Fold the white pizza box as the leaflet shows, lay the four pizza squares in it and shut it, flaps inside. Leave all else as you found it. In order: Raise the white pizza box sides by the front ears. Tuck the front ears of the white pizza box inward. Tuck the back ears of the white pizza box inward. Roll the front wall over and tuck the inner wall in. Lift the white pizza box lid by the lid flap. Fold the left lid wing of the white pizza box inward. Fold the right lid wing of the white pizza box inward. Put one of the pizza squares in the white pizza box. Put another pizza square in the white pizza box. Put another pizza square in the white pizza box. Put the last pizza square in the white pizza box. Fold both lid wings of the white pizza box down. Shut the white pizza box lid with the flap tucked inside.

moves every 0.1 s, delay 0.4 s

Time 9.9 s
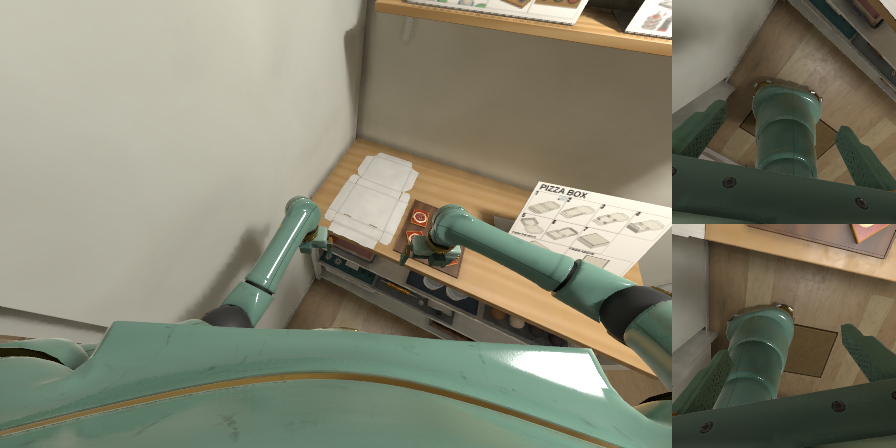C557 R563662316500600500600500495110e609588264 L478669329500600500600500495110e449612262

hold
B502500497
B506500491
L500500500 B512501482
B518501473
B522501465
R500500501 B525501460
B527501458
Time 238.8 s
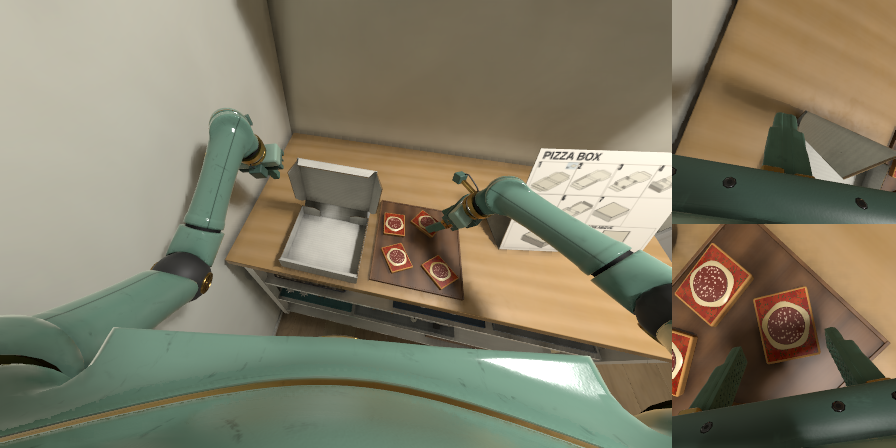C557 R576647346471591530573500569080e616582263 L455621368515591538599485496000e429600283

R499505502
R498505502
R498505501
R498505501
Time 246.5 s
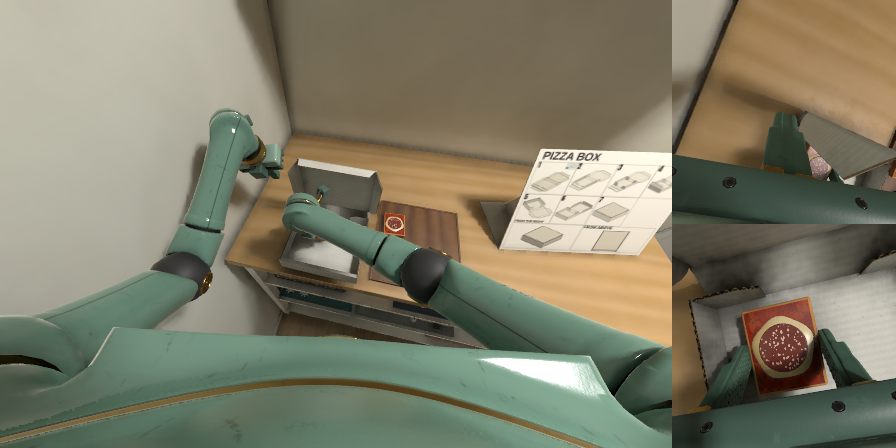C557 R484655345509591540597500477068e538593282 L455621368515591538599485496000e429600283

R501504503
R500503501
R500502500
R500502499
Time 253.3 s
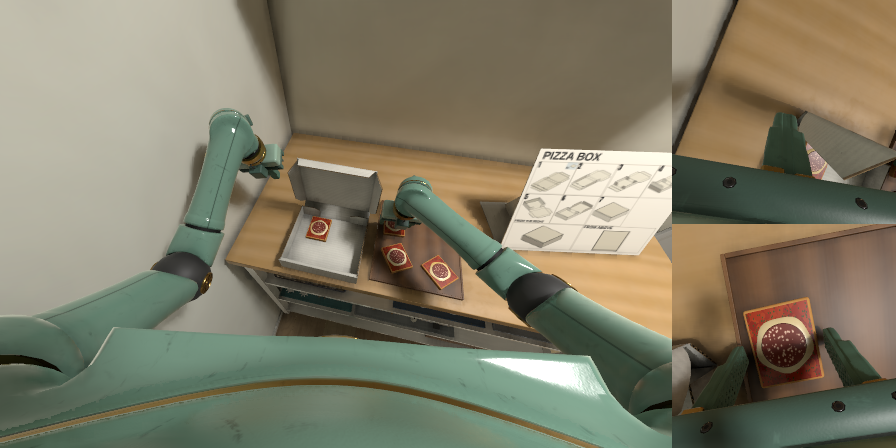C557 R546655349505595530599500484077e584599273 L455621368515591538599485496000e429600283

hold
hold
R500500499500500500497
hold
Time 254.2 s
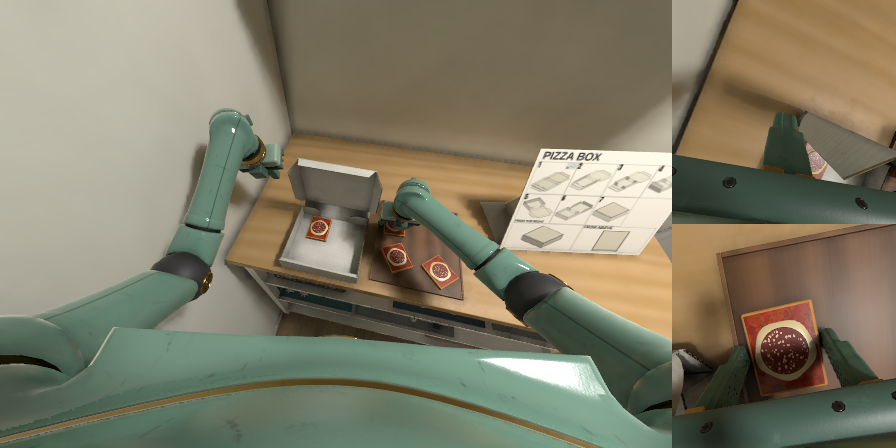C557 R546658350505595530599500484071e583599273 L455621368515591538599485496000e429600283

hold
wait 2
R501494499
R501488498
R500483495
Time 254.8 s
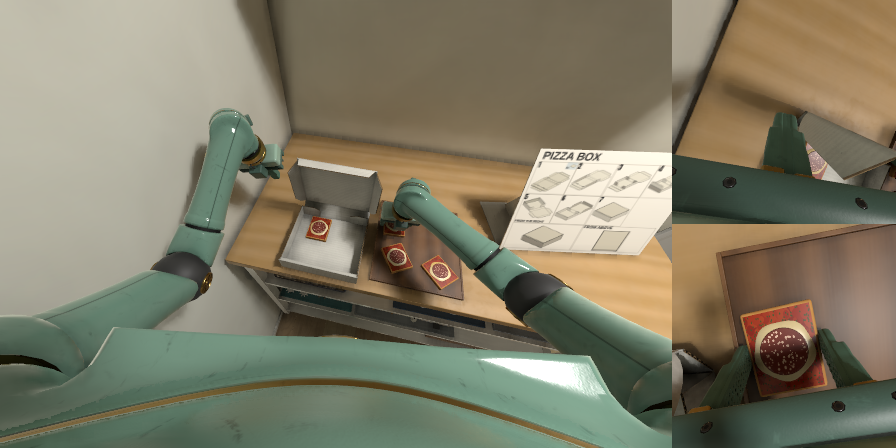C557 R546658350505595530599500484068e583599273 L455621368515591538599485496000e429600283

R499480491
R497480483500501500500
R495481475e511502489
R492485470500502500500
R489487470500502500500
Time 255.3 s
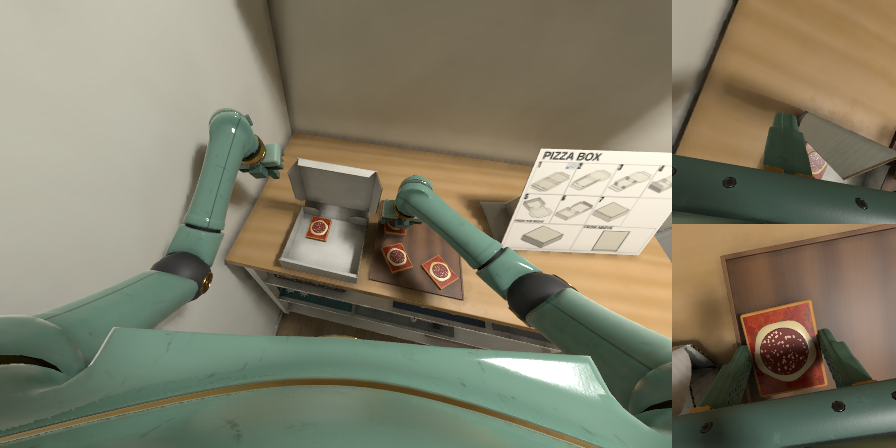C557 R547654349505595530599500484068e585599273 L455621368515591538599485496000e429600283

R483490474500502500500
R476490479500502500500
R468492485499502500500
R464495490499502500500
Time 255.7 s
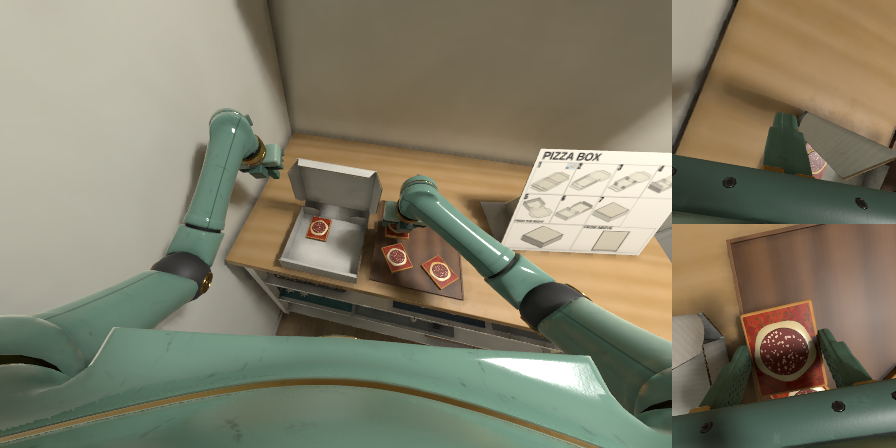C557 R545646340505595530599500483068e588600269 L455621368515591538599485496000e429600283

R464498496
R465500502500502500500
R465500506500502500500
R465499507
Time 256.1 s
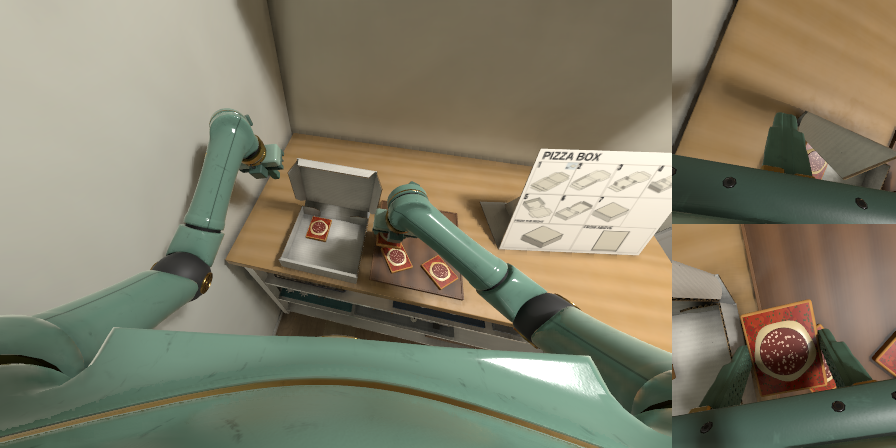C557 R535642331506595530598500480068e584603266 L455621368515591538599485496000e429600283

R466502508500501500500e472495514
R469507510
R477515512
R485522513
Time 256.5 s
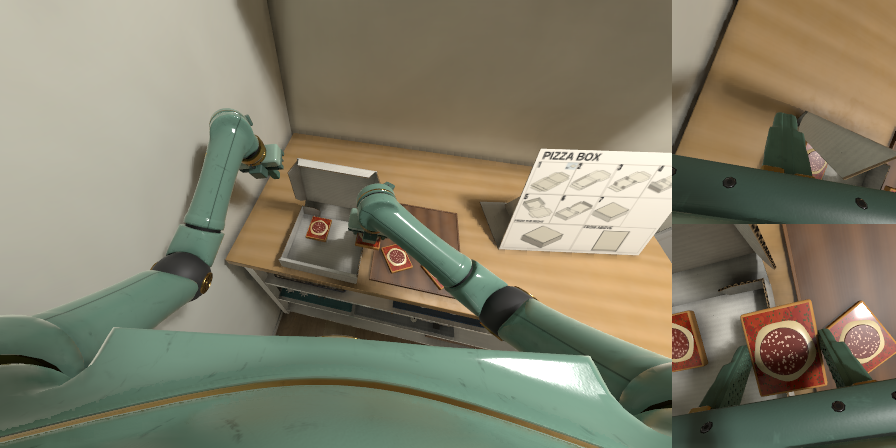C557 R521642331507595530597500477068e571605270 L455621368515591538599485496000e429600283

R494524512
R500522509
R502518505
R501514503
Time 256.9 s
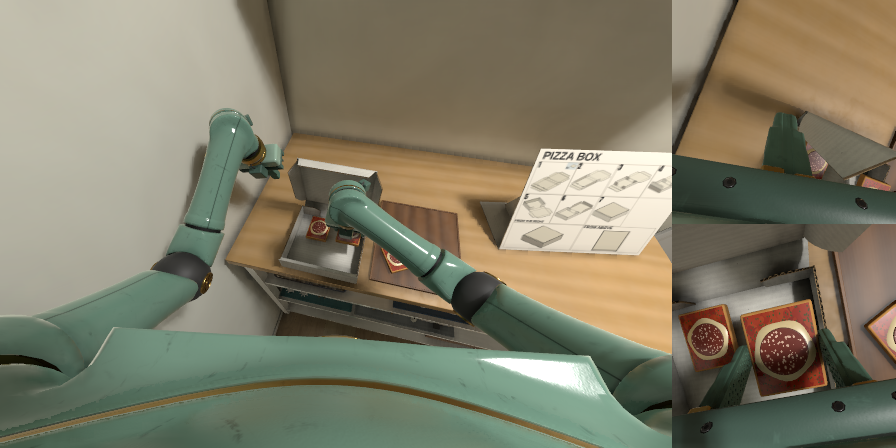C557 R508645336508595529597499476068e560602275 L455621368515591538599485496000e430600283

R501508502
hold
hold
hold
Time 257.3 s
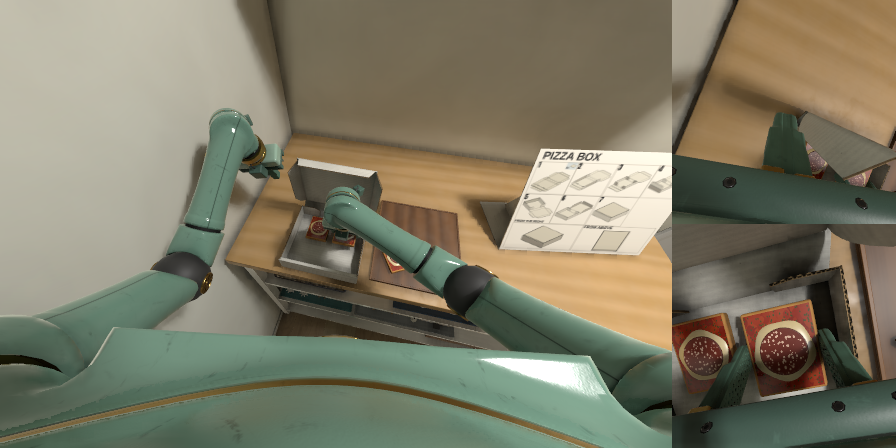C557 R506655339508595529597499476068e558601277 L455621368515591538599485496000e429600283

R500500500
R500503501
R500504502
R500504502
R500503501
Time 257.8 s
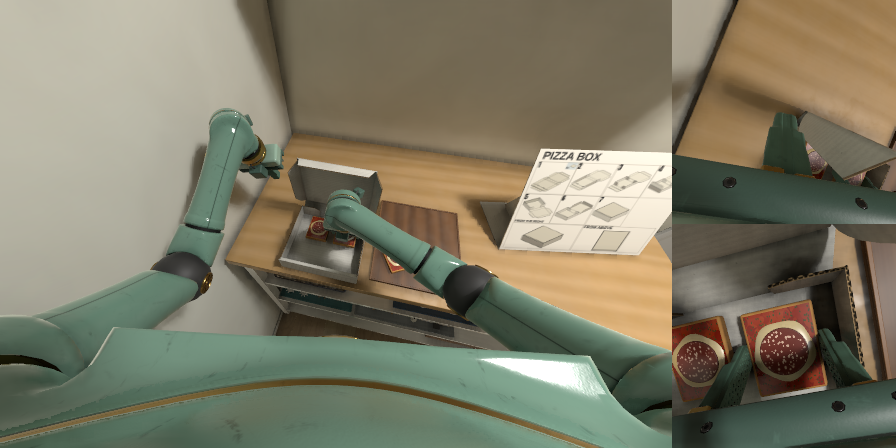C557 R507657340507595530597500477068e558601277 L455621368515591538599485496000e429600283

R500502499
R500502499
R500503499
R500503500
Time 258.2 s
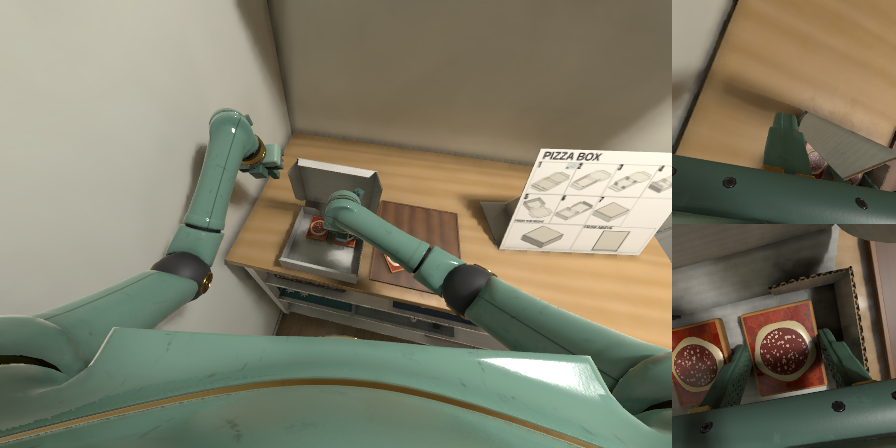C557 R507658341507595529597500476068e557601278 L455621368515591538599485496000e429600283

R500499500
hold
hold
hold
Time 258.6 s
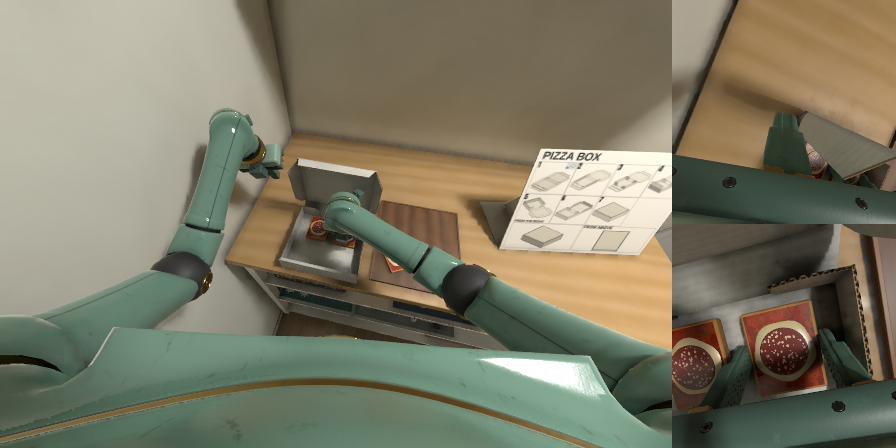C557 R507659341507595530597500477068e557601278 L455621368515591538599485496000e429600283

hold
R500500499
R500500499500500500508
hold
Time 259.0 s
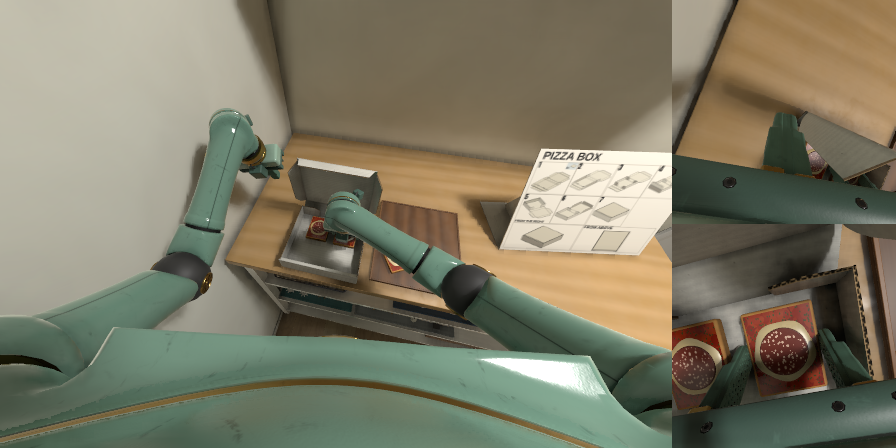C557 R507659341507595529597500476068e557601277 L455621368515591538599485496000e429600283

hold
hold
hold
hold
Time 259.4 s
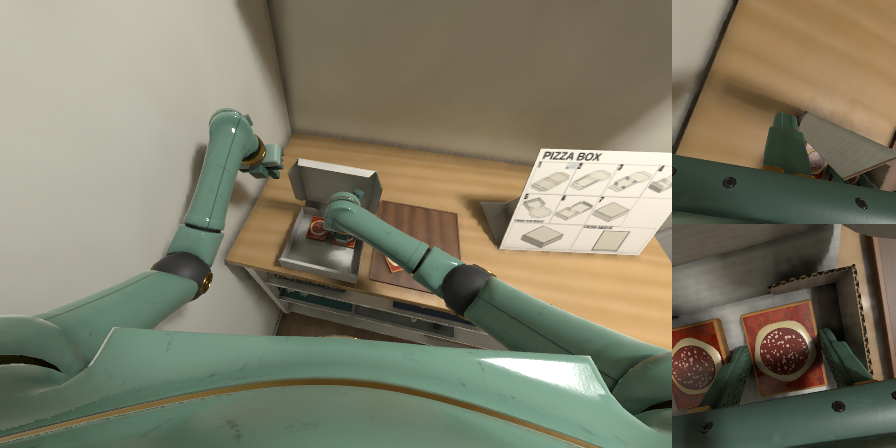C557 R507659341507595530597500476076e557601277 L455621368515591538599485496000e429600283

R500494499
R500489498
R499483496
R499478493500500500504
R504473488500498500500
R511471482501496500500
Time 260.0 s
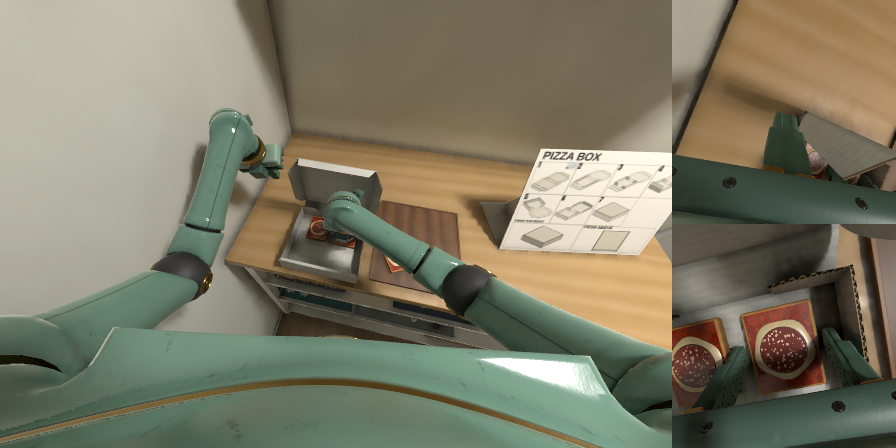C557 R507658341507595530597500477076e557601277 L455621368515591538599485496000e429600283

R517477480501494500500
R521485481500492500500e527505489
R526492483500491499500
R529495483500490499504
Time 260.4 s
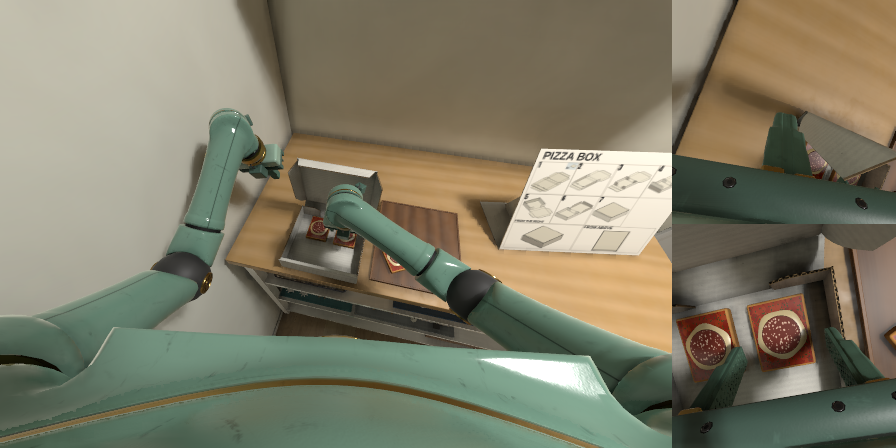C557 R508648337506595530598500479080e559602276 L455621368515591538599485496000e430600283

R533497483501489500500
R535497484501488500500
R535498484501488500497
R534499484500489500500
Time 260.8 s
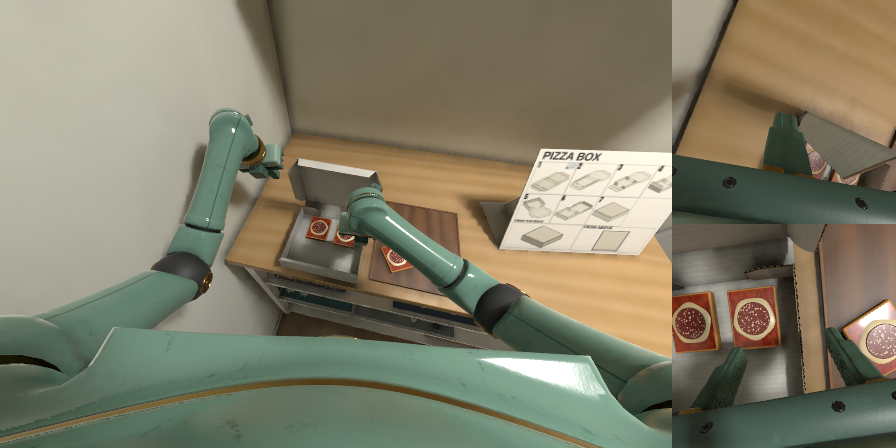C557 R517642329503595532599500490080e570605270 L455621368515591538599485496000e429600283

R533500484501488500500
R532501484501487500500
R532502484501487500500
R533502485501488500500
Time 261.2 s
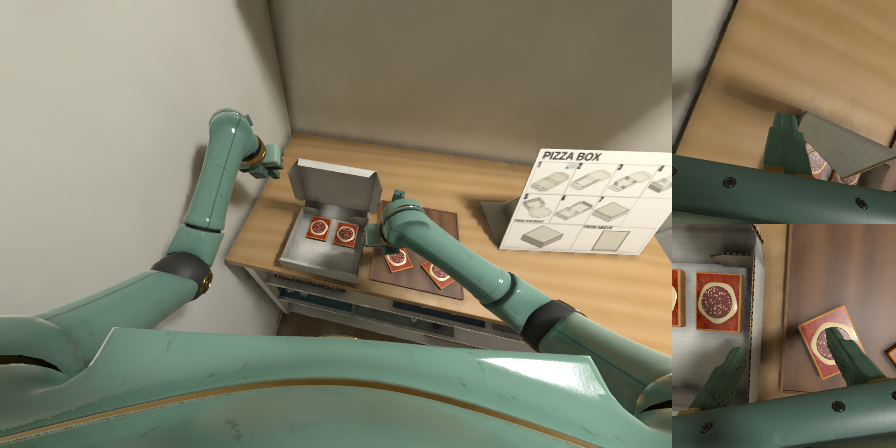C557 R531641323497594534600501507081e587604263 L455621368515591538599485496000e429600283

R532503484501488500500
R532504484501489500500
R532504486501490500500
R531505488500492500500
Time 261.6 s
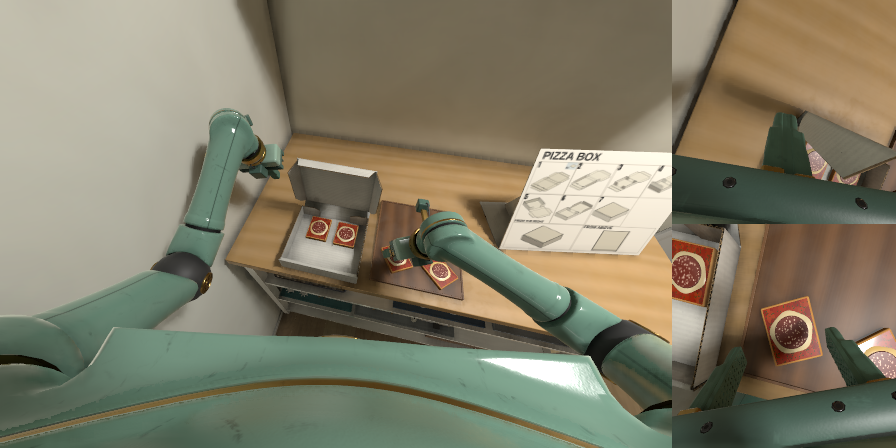C557 R544641316491594534597501525081e604598255 L455621368515591538599485496000e429600283

R531508490500493500500
R531511491500494500500
R528511492501496500500
R524511493500497500500
